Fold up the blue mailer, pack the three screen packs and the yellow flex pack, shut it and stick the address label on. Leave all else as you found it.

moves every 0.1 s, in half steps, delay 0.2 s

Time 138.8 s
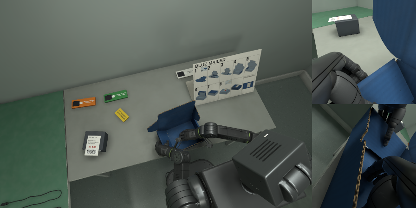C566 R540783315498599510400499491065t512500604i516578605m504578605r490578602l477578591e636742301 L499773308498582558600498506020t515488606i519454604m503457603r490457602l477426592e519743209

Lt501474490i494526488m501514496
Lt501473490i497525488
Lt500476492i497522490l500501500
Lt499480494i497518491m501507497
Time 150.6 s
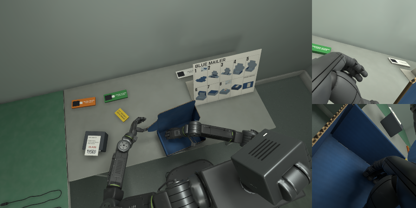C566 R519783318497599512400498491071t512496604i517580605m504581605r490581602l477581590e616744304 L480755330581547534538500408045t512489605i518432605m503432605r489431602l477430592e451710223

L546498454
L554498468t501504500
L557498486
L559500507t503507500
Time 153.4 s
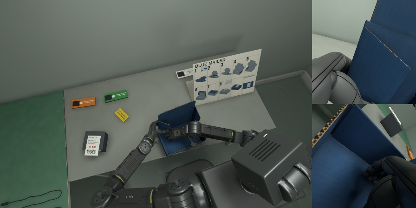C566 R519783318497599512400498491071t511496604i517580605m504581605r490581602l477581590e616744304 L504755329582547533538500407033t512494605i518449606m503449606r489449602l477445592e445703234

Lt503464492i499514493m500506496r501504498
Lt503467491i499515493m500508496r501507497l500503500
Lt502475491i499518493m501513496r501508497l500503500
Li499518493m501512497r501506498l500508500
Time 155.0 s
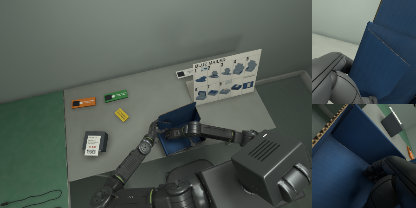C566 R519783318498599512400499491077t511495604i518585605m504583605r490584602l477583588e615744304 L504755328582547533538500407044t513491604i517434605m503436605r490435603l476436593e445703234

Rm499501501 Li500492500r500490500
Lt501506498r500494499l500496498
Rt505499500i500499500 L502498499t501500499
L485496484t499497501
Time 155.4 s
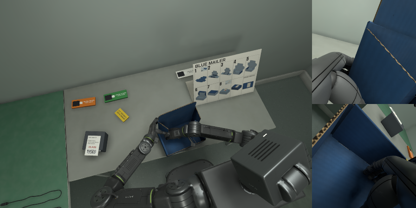C566 R519783318498599512400499491076t511495605i518585605m504583605r489584602l477583588e615744304 L504755328582547533538500407081t515518600i518417605m503418605r489418603l478421590e445703234

L464494465502500499500t499495501
Ri500499500m499502501 L445494449t499494502
Rt505499500 L423494438t500493502e543526382
L395490430498498501500t500494503e545510385
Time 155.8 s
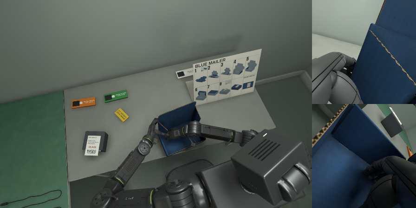C566 R519783318497599512400499490076t511495605i518585605m504583605r490584602l477583588e616744304 L500754325582546533537500407081t514514601i518416605m503417605r489416602l477418589e448705225

R508498503500502500500t506499499m499502500 L390488425505498507500t499495502
R507466508500504500500 L412498419515496522500t499496502
R523436504 L439510412525492535500t499496501
R556416488500504500500t499500500m500499500 L457518408530490544500
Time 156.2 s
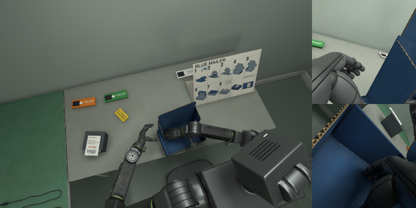C566 R519783318498599512400499491077t515495604i518584605m503585606r490584602l477583588e616744304 L484753313580549535538504408079t513508604i518416605m503417605r489416602l477418589e455707207

R572428475t497501501 L469518418529490540500
R560454478t496501501m501499500 L482514445
hold
L497504493
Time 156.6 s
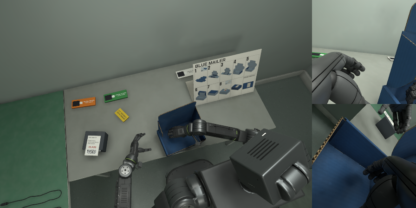C566 R527771316498599513400498493077t515494604i518584605m503584605r490584602l477583588e624743304 L478755302567558546539524411076t513505605i518416605m503417605r489416602l477418589e472714192

hold
hold
hold
hold
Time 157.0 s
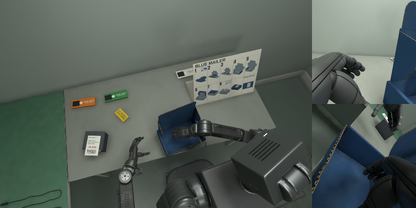C566 R529770316498599512400499493076t513495605i518584605m504584605r490584602l477583588e624743304 L476756300565559548539527412076t513505605i518416605m503417605r489416602l477418589e474715191

L504498499
R504500500 L504498499
hold
hold
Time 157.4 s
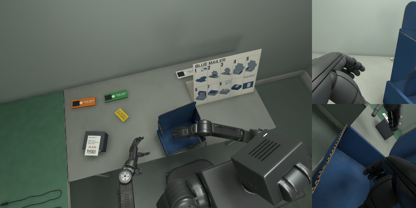C566 R529770316498599512400499493076t513495605i518584605m504584605r490584602l477583588e625743304 L477756300565559548539527412076t513505605i518416605m503417605r489416602l477418589e474715191

L504498499
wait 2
R504496499 L504496499
R504486499e499488498 L504486499e499484498
R502470499e499472498 L504468499e499468498
R502452499e499456498 L502450499e497452499
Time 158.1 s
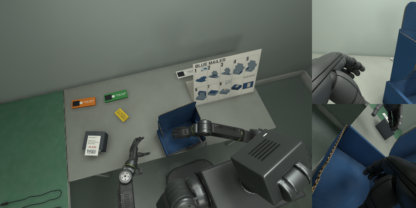C566 R529770316498599512400499493076t513495605i518584605m504584605r490584602l477583588e625742304 L477756300565559548539527412076t513505605i518416605m503417605r489416602l477418589e474714190

R502438499e499446503 L501436497e497440497
R504434499e499444503 L502434499e497438497
R502438499e499444503 L504438499e499440498
R502440499e500444500 L504440499e500444500
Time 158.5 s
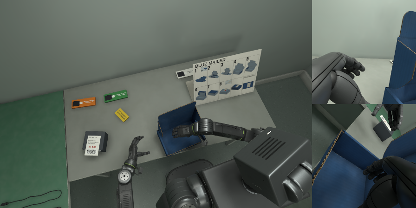C566 R529761316498599512400499493076t513495605i518584605m504584605r490584602l477583588e625734305 L477747299565559548540527412076t513505605i518416605m503417605r489416602l477418589e474705190

R502442499e500444500 L504442499e500444500
R504446499e502444499 L504446499e502446499
R504458499e503446497 L504456499e505454502
R504474499e503464497 Le505470502
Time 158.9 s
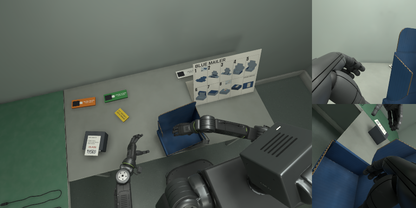C566 R529751316498599512400499493076t513495605i518584605m504584605r490584602l477583588e624725305 L477737299565559548539527412076t513505605i518416605m503417605r489416602l477418589e473696190

hold
L502496499
hold
hold
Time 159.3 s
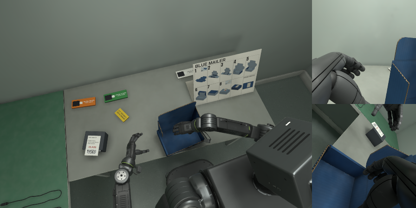C566 R529748316498599512400499493076t513495605i518584605m504584605r490584602l477583588e625721304 L477734299565559548539527412076t513505605i518416605m503417605r489416602l477418589e474692190

R542524477496494506500 L453502512486512523500t500502500i500498500m500498500r500498500l500497499
R582548458489490511500 L403504528468524545500
R619556463486498514500 L364506543455534561500m500498500
R634546485487512512500 L354504550453536566500e349356634
R630530508488524507500 L361504547456532563500e387376631
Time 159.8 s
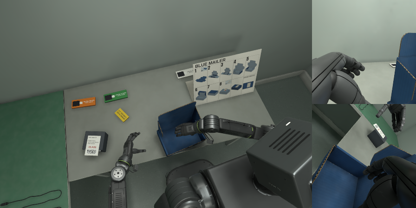C566 R536753312494599509401495490076t513495605i518584605m504584605r490584602l477583588e638719300 L468735301560571536529523407080t513507604i518414605m503415605r489415602l477415588e459682199

R623516522490532502500 L371502539461528559500e431426607
R615508534490536502500 L384504527465518553500e471488572
R610506549493544503500 L408518507471488540500e489502537
R608506565493554505500 L435536487477454529500e494486511
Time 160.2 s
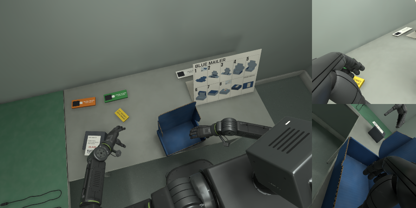C566 R557758313491600503400491503076t513495605i518584605m504584605r490584602l477583588e658711294 L445738308536593507505505400080t513507604i518414605m503415605r489414602l477415587e445669217

R599504581494560507500 L463550472488424518500e499482487
R590504591497564508500 L484556465496410512500e517520463
R582504598497566510500 L495558461504402509500e548584442
R579506602498568512500 L494558459506394509500e580636436
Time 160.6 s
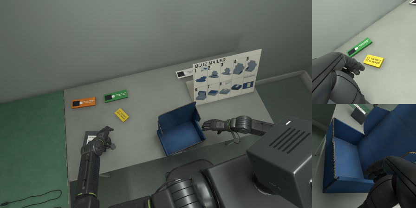C566 R574758324488599502406488533076t513495605i518584605m504584605r490584602l477583588e670703289 L433744306520598500530494405080t513507604i518414605m503415605r489414602l477415587e444668217

R578506603498570512500 L488558453506388509500
R574506598500568511500 L488556453506392509500
R553506569500550506500 L495540465505422507500
R531504539
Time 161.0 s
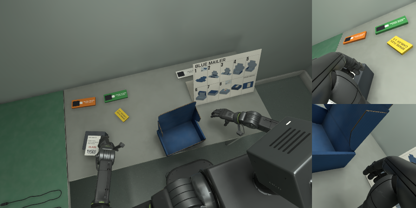C566 R588759342483598506429484569076t513495605i518584605m504584605r490584602l477583588e671703282 L430755299511599513582498442080t513507604i518414605m503415605r489414602l477415587e458690209

L503510492501482502500
L503504497
hold
hold
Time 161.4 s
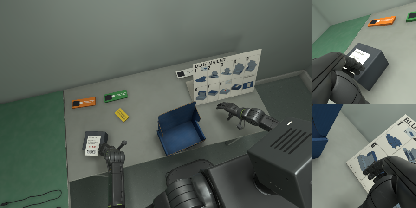C566 R591760347482598508438483577076t513495605i518584605m504584605r490584602l477583588e670705279 L430758297507599516591500459080t513507604i518414605m503415605r489414602l477415587e464698208

hold
hold
R497498499 L499498498
hold
hold
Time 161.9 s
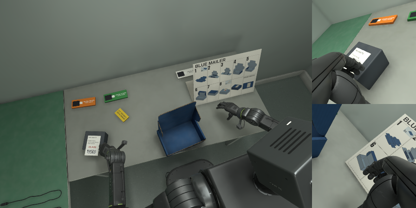C566 R591760347483598508438483577076t513495605i518584605m504584605r490584602l477583588e669705279 L430758297507599515591500459080t513507604i518414605m503415605r489414602l477415587e464698208

hold
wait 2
B501501495
B503504487
B504507477
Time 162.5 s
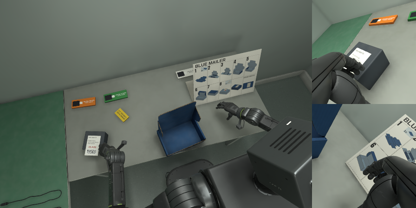C566 R591760347483598508438483577076t513495605i518584605m504584605r490584602l477583588e669706279 L430758297507599515591500459080t513507604i518414605m503415605r489414602l477415587e464698209

B506509468
B508512459
B510514451
B511516443
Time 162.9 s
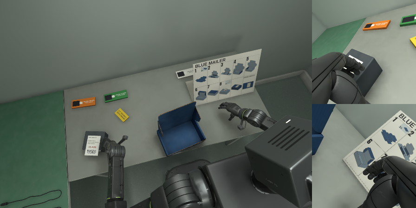C566 R596759346483598510445482581076t513495605i518584605m504584605r490584602l477583588e668706271 L431758309508599515588500452080t513507604i518414605m503415605r489414602l477415587e457698220

L500500500 B513518436
B514520431
B515521426
B516522422
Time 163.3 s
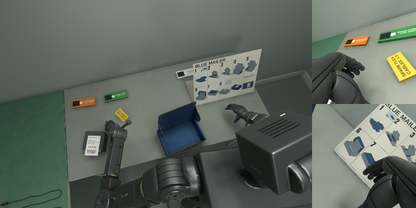C566 R606759343485598513460482590076t513495605i518584605m504584605r490584602l477583588e663705255 L437758335511599513578500438080t513507604i518414605m503415605r489414602l477415587e446698244

B516523419
B517523418
B517523418
B517523419
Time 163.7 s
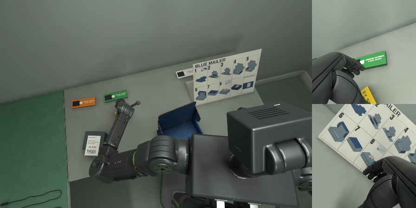C566 R617760336489598516482483597076t513495605i518584605m504584605r490584602l477583588e653705237 L452758368514599510561500421080t513507604i518414605m503415605r489414602l477415587e440698278

B516522421
B516521424
R501500497 B515520428
B513519433
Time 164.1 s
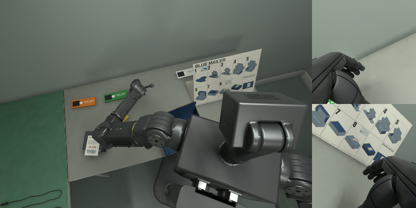C566 R629759326493598518508483598076t513495605i518584605m504584605r490584602l477583588e639705222 L478758400516599506538500408080t513507604i518414605m503415605r489414602l477415587e441698312

B512517439
B511515446
B509513454
B507511463
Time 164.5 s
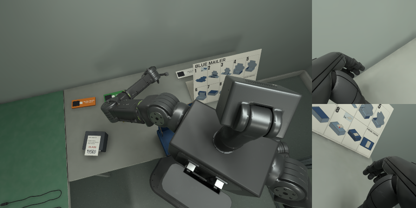C566 R634760317496598519524483595076t513495605i518584605m504584605r490584602l477583588e625705213 L498758416517599504522500402080t513507604i518414605m503415605r489414602l477415587e448698338

B505508472
B503505481
B502503491
hold
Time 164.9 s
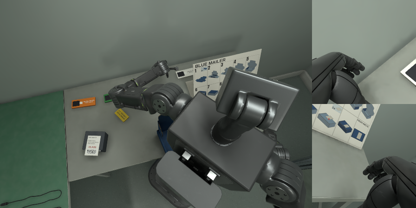C566 R637760312498598519534483592076t513495605i518584605m504584605r490584602l477583588e618705209 L511758424517599502512500401080t513507604i518414605m503415605r489414602l477415587e453698349

hold
L529522508502492499500
L561546519504484500500
L588566525504478500500
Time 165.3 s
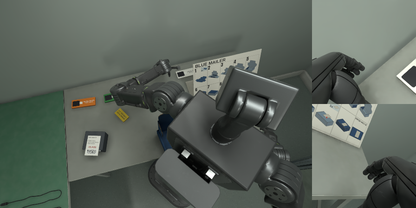C566 R637760311498598519535483592076t513495605i518584605m504584605r490584602l477583588e618705209 L513759425517599502512500401080t513507604i518414605m503415605r489414602l477415587e454699350

L599574527507476501500
L598580525504482500500
L591584522504490500500
L564582513
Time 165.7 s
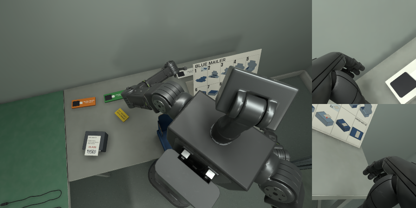C566 R637760312498598519535483592076t513495605i518584605m504584605r490584602l477583588e618706209 L525769429516599506523502403080t513507604i518414605m503415605r489414602l477415587e473713352

L535572506
L511550500
hold
hold
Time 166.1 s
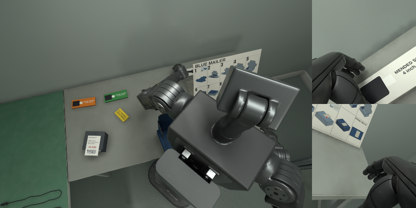C566 R638760311498598519535483592076t513495605i518584605m504584605r490584602l477583588e618705209 L536782432516598507526503403080t513507604i518414605m503415605r489414602l477415587e485718352

hold
hold
hold
L499500498
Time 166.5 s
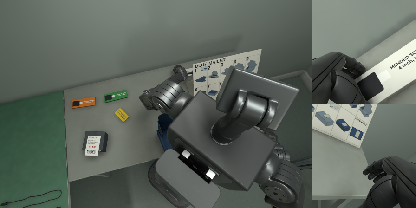C566 R638760311498598519535483592076t513495605i518584605m504584605r490584602l477583588e618705209 L536784432516598508526504403080t513507604i518414605m503414605r489414602l477415587e486718352

Lt500495500i500505500m500506500r500505500l500501501
hold
Lt500495500i500504500r500505500l500502501
Lt500494500i500504499m500506500r500505500l500504502
Lt500493500i500504500m500506500r500505500l500504502
Li500505500r500505500l500505502
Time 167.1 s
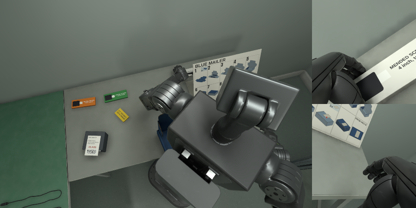C566 R638760311498598519535483592076t513495605i518584605m504584605r490584602l477583588e618705209 L536784432516598508526504403072t513504604i518420605m503419605r490419602l477417589e486718352

Lt500493500i500506500m500506500r500505500l500504502
Lt500493500m500505500r500505500l500504501
L498488501t499492500i500505500m500505500r500505500l500506501
L498464501i500502500m500505500r500505500l500505501e483492507
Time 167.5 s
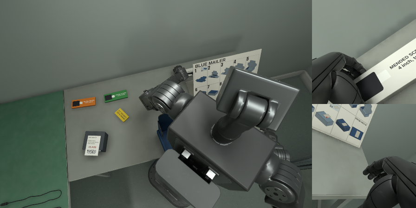C566 R637760311498598519535483592076t513495605i518584605m504584605r490584602l477583588e618706209 L536784432516598508526503403061t513499604i517426605m503424605r490426602l477423591e486718352

L479436496t500498500i500501500m500505500r500501500l499503500e454482503
L444412484t500491500i500504500m500501500l499502499
L408404474t501480499i500509500m500503500r500502500
L383408467t501470496i500515499m500505499r500503500
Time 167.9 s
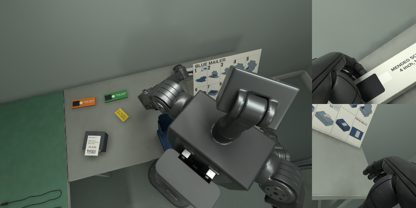C566 R638760312498598519535483592076t513495605i518584605m504584605r490584602l477583588e618705209 L533776431516598508526504404057t513497604i517428605m503428605r489428602l478431593e479716352

L372416465t501470496i500515499m500508499r500504500
L369422462t500471495i500513498m501513498r501506500l500501500
L392436468t500472495e401424468
L434458479e439448481
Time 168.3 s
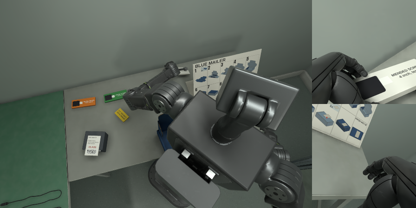C566 R637760311498598519535483592076t513495605i518584605m504584605r490584602l477583588e618705209 L516763427516598508526504404051t514492604i518431605m503426605r489427602l477432592e459705347

Li499513498e474474493
hold
hold
hold
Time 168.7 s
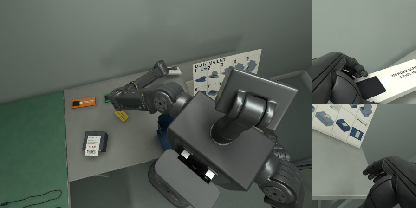C566 R637760311498598519535483592076t513495605i518584605m504584605r490584602l477583588e618706209 L505756423516598508526504403051t514493605i518432605m503427605r490428602l477433592e451699344

hold
hold
L479538480
L461578466
L453600463e506522455
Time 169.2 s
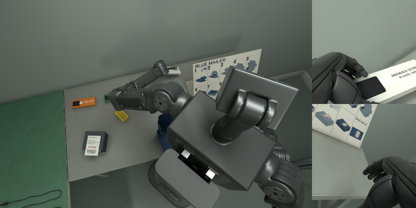C566 R637760311498598519535483592076t513495605i518584605m504584605r490584602l477583588e618705209 L504757423516598508526504403051t514493605i518432605m503427605r490428602l477433592e451699344

L459596473e513524467
L470586484e518526480
L478578489t499471494e523528487
L487566494e525526492
